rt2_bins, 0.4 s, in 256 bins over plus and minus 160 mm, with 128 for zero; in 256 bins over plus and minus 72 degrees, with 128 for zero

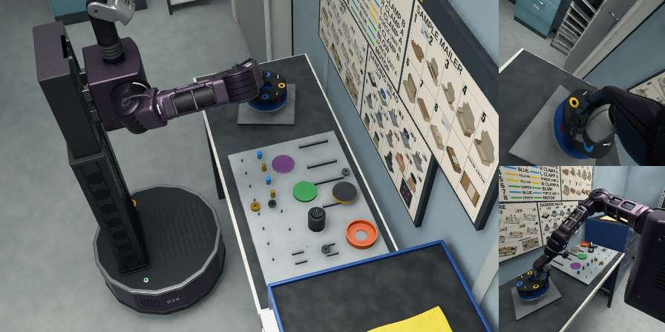R 464 58 118, -1 0 -100, 44 90 -1, 19, tips 12 23 104, 20 54 105, 5 54 105, -8 34 55, -18 33 49. Base. Camera 129 -1400 1577, 12 61 -78, 96 -28 -7

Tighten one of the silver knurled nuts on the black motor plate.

0 129 127 128 129 127 73 245 129 133 126 127 124 126 128 126 127 128 128 126 129 129 126 128 128 128
